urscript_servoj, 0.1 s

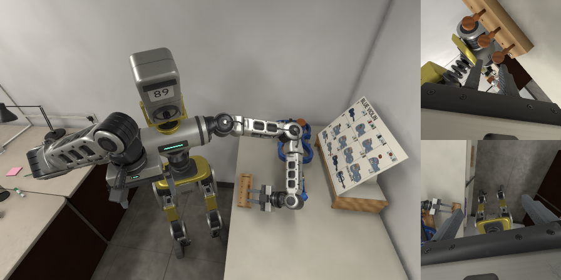R joints 130 19 -87 74 -55 114 -116, 397 -73 495, 0 0 -100, 0 -100 0, 110. L joints 49 74 -83 96 132 -92 96, 224 283 81, -64 -63 -44, 73 -33 -60, 31. Torso joints 485. Base. Camera 732 42 931, -74 13 -66, 25 96 -9
servoj([2.2708, 0.3242, -1.5123, 1.2915, -0.9676, 1.9911, -2.0211]) # right
rq_move(0) # right
servoj([0.8618, 1.2881, -1.4533, 1.6699, 2.3050, -1.6136, 1.6705]) # left
rq_move(182) # left
set_torso([0.485])
set_base([0.000, 0.000, 0.0000])

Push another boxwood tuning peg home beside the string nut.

servoj([0.8420, 1.2647, -1.4605, 1.6366, 2.2922, -1.6016, 1.6450]) # left
set_base([0.000, 0.000, 0.0005])
